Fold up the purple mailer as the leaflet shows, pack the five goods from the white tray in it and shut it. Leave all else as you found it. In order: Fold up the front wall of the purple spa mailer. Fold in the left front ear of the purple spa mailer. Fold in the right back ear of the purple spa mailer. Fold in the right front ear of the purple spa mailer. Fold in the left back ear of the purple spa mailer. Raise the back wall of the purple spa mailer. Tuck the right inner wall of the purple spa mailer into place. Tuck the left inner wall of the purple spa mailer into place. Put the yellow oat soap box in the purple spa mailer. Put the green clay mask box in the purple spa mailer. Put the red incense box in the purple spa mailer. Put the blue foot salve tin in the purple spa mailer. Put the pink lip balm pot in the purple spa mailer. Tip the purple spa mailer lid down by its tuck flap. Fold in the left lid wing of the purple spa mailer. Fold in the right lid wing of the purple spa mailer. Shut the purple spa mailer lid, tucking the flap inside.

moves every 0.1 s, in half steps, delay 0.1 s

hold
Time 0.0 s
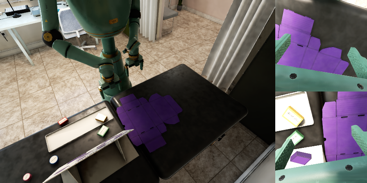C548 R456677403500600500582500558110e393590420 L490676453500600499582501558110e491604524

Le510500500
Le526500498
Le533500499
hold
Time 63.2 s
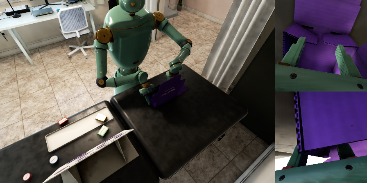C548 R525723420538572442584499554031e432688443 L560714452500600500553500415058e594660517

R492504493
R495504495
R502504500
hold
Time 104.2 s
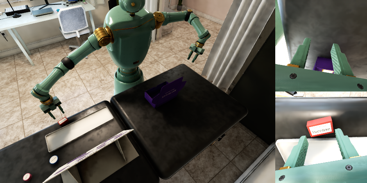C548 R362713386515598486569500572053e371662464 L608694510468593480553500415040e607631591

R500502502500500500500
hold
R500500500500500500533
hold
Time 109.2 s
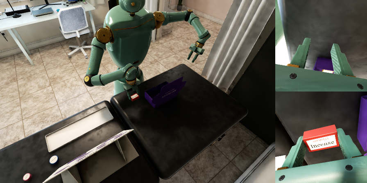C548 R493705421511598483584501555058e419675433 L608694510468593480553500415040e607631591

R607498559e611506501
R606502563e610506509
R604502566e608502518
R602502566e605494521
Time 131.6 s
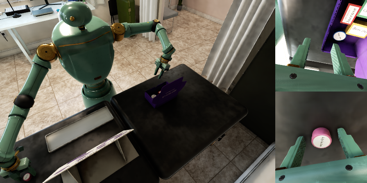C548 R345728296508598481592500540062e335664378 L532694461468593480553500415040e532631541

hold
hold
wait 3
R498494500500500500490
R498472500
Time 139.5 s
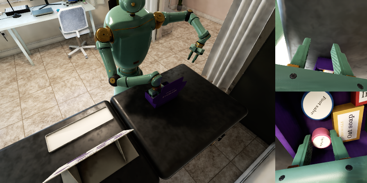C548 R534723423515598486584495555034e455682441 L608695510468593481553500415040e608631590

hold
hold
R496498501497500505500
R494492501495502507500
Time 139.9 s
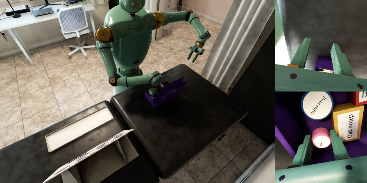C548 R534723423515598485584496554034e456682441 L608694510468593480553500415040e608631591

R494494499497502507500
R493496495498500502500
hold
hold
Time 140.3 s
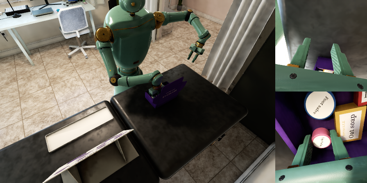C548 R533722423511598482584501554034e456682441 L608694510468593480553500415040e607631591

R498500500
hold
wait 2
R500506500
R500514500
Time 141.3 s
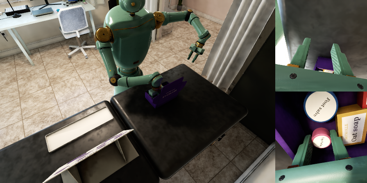C548 R533725423511598482584501554034e456682441 L608694510468593480553500415040e607631590

R500506502
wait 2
R500500502500500500514
R500500502500500500506
hold
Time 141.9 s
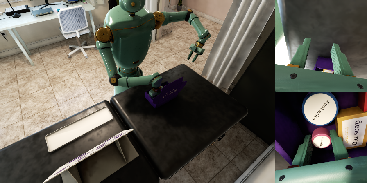C548 R534727423511598482584500554034e456683442 L608694510468593480553500415040e607631590

R500496502
R500474502
R500444500
R500418500
R500402500500496500500
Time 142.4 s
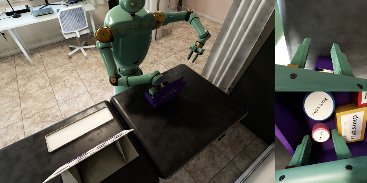C548 R534721423511598482584500554040e457682441 L608694510468593480553500415040e607631590

R503396505498478500500
R504400509497460503500
R505412513497444503500e506444462
R508426517495436503500e500446463
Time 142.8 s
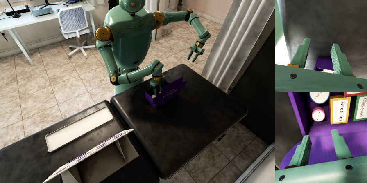C548 R534699424514597482574501567040e460673434 L608694510468593480553500415040e607631590

R508434519495432503500e504454471
R506436519495432503500e502452473
R506434519494432501500e505454476
R507436521494434501500e506452480
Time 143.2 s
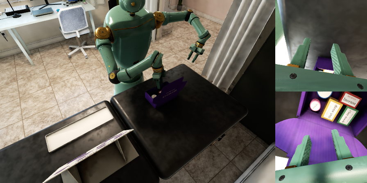C548 R536684428520597487532507595040e460662427 L608694510468593480553500415040e607631590

R507436521495432503500e508448480
R506436519495434503500e511454485
R509438514496434501500e512452487
R513442503500438502500
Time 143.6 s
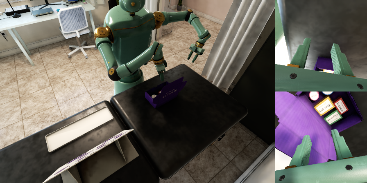C548 R537670433524597493480511597040e462651423 L608694510468593480553500415040e608631590

R524462477511456504500
R540482448520474506500e539466508
R547496431524488507500e550464516
R541508432524498507500e559474526
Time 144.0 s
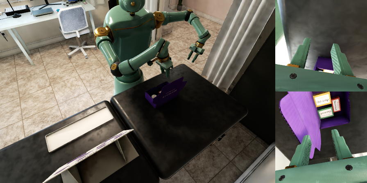C548 R543661428521597509447503585040e468642423 L608694510468593480553500415040e607631590

R524536458515502505500
R509564486504502501500
R500574498
R497568505
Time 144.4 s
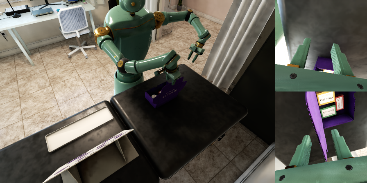C548 R549668418516596522446490583040e477642428 L608694510468593480553500415040e607631590

R497544505
hold
hold
hold
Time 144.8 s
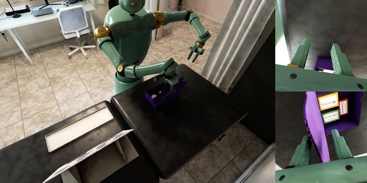C548 R549678419517596522446491584040e475649429 L608694510468593480553500415040e607631590

R498498498500500500460
hold
hold
R498500500
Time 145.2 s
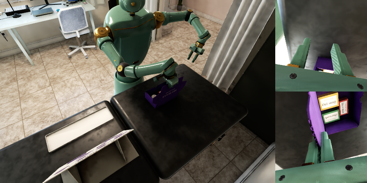C548 R549678419517596522446491584002e475649429 L608694510468593480553500415040e607631590

hold
R498504500498500498500
R497506503476500485500
R493508508453500471500e446576503
R493510508441500465500e442590515
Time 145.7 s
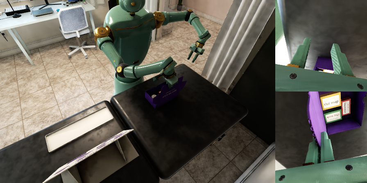C548 R549678419522597514446500584002e472652429 L608694510468593480553500415040e607631590

R495510507441500464500e446588524
R497512507441500464500e443584529
R497514507441500464500
R497514505441498464500
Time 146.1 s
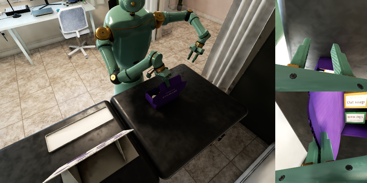C548 R547678420548583472454551573002e460671432 L608694510468593480553500415040e608631590

R499516504441498465500
R498516502443500465500
R497516503443500465500
R496516501446500467500e450518515
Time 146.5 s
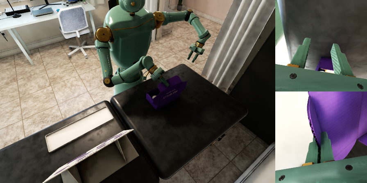C548 R547679421568544441476589539002e444682438 L608694510468593480553500415040e607631590

R498514500446500467500e462514514
R498514500444500467500e479516519
R498514502447500471500e494516520
R499512504468498482500
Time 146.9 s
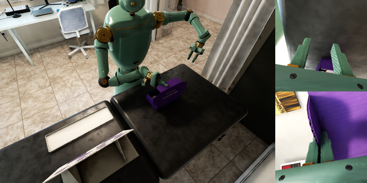C548 R547681421573495432503600496002e436686441 L608694510468593480553500415040e607631590

R499508504491498496500
hold
hold
R500506500502500502534 L490486463
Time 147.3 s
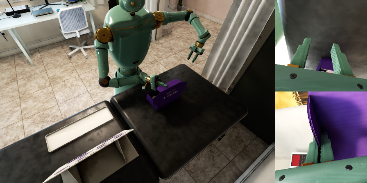C548 R547682422572478434512597481002e436687443 L608694510468593480553500415040e607631590

R495504503 L480474427502500502500
R472498522 L478470415504500501500
R445492538505500503500 L478466417
R426484508523500513500 L476464417502502500500
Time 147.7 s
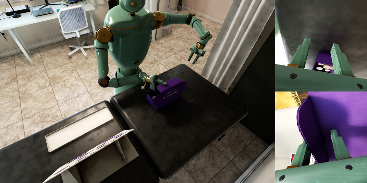C548 R544682424572480434511598482036e434688444 L605690498468593482553502415040e611635579

R420478460544498523500e416454463 L476468417502502502500
R423476435553498529500e420428443 L479472419502500502500
R430474429554498531500e434410439 L479472423502500500500
R446478438556496533500 L480470425502500500500
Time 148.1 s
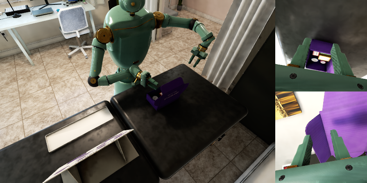C548 R527679418574510433495599510036e417680438 L600683479467593484552504415040e614638560

R460488445559496535500 L481470422502500500500
R476498454560498534500 L481470420502500500500
R488504464562498534500 L479468419502500500500
R498508472563498536500 L479470419502500500500
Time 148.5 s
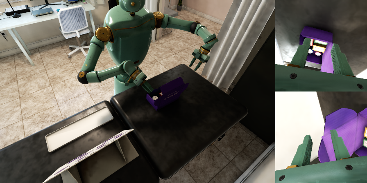C548 R519676405567555449471582550036e411660426 L596676462467593486552506415040e612636541

R506510478563498536500 L476472417502500500500
R511510483563496536500 L474490426
R514510487565496535500 L472514438500500500500
R514510491562498534500 L475536458500500500500
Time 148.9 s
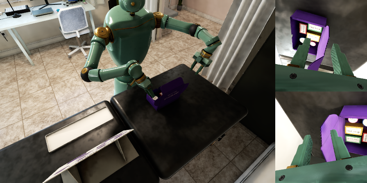C548 R519679399547587485453540578036e424648418 L591671444467594489552508415040e605632521

R514508489558498533500 L477552480500500500500
R510502492542498524500 L484542493
R506500499519500510500 L494518499
hold
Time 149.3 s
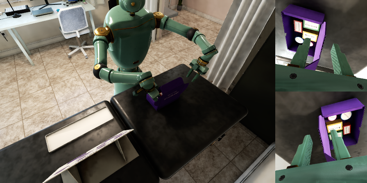C548 R523681397525594524446493584036e444640416 L586680437466593490552509415040e601637515

hold
R498500500 L500498500
hold
R500504502500500500504 L498502500
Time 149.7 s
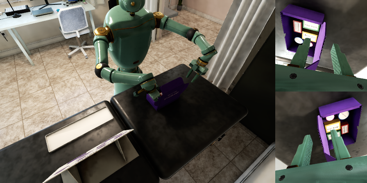C548 R523681397524594526447491584036e446640416 L586681437466593489552509415040e601637515

R505522505 L493522497
R508540509 L489540494502500500500
R510546510 L487548495
R511540512 L485540495
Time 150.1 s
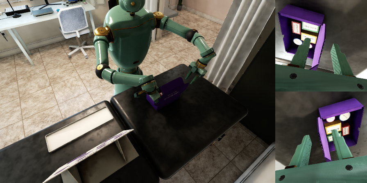C548 R524686398524594526447491584040e446643417 L585686437466594490552509415040e600640514

R506522509 L492522500
hold
hold
hold
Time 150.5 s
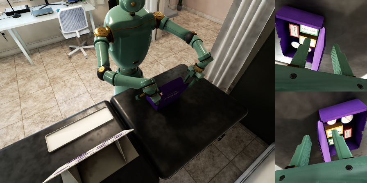C548 R525691399524594526447491584040e447646418 L583691436466594490552509415040e599643514

L498500500
hold
L497498503
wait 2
R500498502500500500460 L498500500500500500460
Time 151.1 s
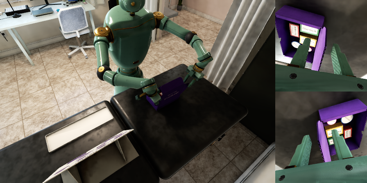C548 R525691399524594526447491584040e447646418 L583691436466594490552509415040e599643514

hold
hold
L500498502
hold
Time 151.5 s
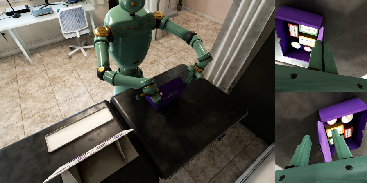C548 R525691399524594526447491584040e447646418 L583691436466594490552509415002e599643514

hold
hold
hold
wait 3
R496498509498520500500 L493496508500480498500e516494519
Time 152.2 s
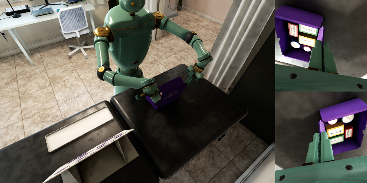C548 R525691399524593526447491584002e447646418 L583691436466594490552509415002e599643514

R490496521494550501500 L485496517499450494500e533492548
R488496529492566502500 L479496525496434493500
R489498533492570502500 L477496525497432495500
R493500534494570501500 L474500520497430495500
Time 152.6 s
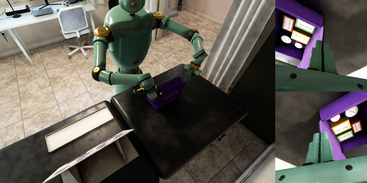C548 R524691403531594513476495597002e438646417 L580691439475594478576505436002e604642523

R497500531494570499500 L473500516497430495500
R500500531496570499500 L472500514497428497500
R504500530496570499500 L472500510498430498500
R508502527495572497500 L471502506496430499500
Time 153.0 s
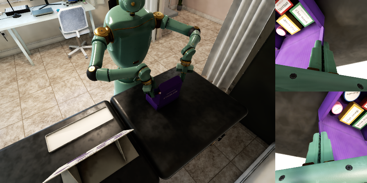C548 R523691410533594490530500595002e433645416 L574691443495594466599500485002e607639528

R510502527495570495500 L470502504495430497500
R511502524497570495500 L471502500494428499500
R515502521496570493500 L473502498492428502500
R505508523485552487500 L477510507482448494500
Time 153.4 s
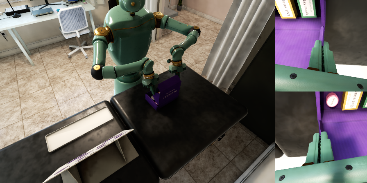C548 R525691416525592470576501565002e441642416 L568691443516592465592499539002e604636520

R488518531469524478500 L479520525465478481500
R479526535457506472500 L481530535458494474500
R478532531455502473500 L483536534455498473500
R483534524458502474500 L488538529458500474500
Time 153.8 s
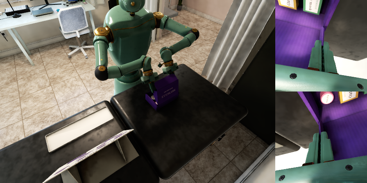C548 R524695422531579446588497547002e444646417 L563695447535578449581502559002e602640517

R486534521460502476500 L489538525460498476500
R489532517465502479500 L492536520465498479500
R490530512470502482500e490564531 L494536518470498482500e478572521
R492522510479500488500e489548525 L495526513479498488500e484556522
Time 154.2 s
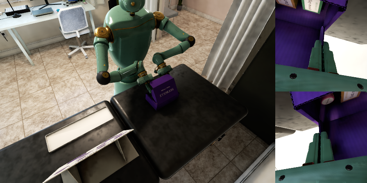C548 R521702427544551426588494548002e443660422 L560702452547550427582505557002e598655520

R495510505493500495500e494522511 L498514509e492526512
hold
hold
R498500500502502502540
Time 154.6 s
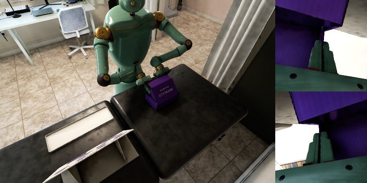C548 R521705428547540421587494548002e441667425 L559704453550540423582506557002e596662522

R498500500502502502540
R500500500502500500540
R500500500500500500514
hold
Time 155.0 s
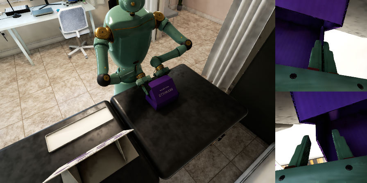C548 R520705428546541421587493548042e441667425 L559704453550539423582506557002e596662522

hold
hold
R488492513
R467482529e465530518
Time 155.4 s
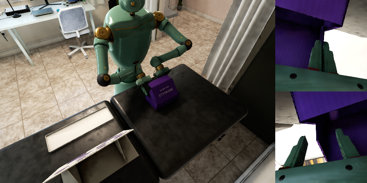C548 R520705428546541421588494548055e441667425 L559704453550539423582506557002e596662522

R440482509500498502500e435508504
R419490464499496504500e411452476
R430490450499482515500e415406459
R461484463498460531500e435380457
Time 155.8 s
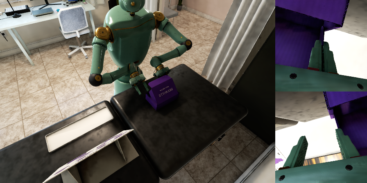C548 R506702426548542423586497551055e428665425 L559704453550539423582506557002e596662522

R492478481499448543500e458378466 L503506503502500502500
R507476492499446545500e473386479
R512478497499448545500e483396487
R512478499499448545500e487412495
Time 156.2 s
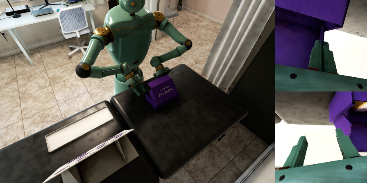C548 R505698422558558443558520579055e418640417 L559704453550539423582506556002e596662522

R515476501500446547500e493420497
R513476501501446545500e504428501
R515476501501446545500e516430501
R515476503501446545500e529440500
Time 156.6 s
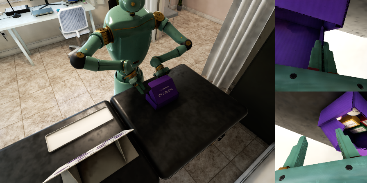C548 R507693422554577466511533594055e416622417 L559704453550539423582506557002e596662522

R521476510501444545500e551432501
R528476515504444546500e579428504
R545478529509454543500e599440505
R568482549518464537500
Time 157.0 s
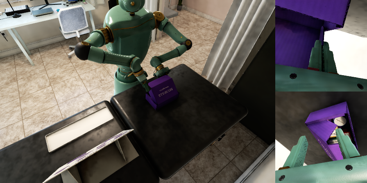C548 R513688425534593486462527589055e427607417 L559704453550539423582506557002e596662522

R583488564522478526500
R589494573522490518500
R575514562519498512500
R547540537512500508500
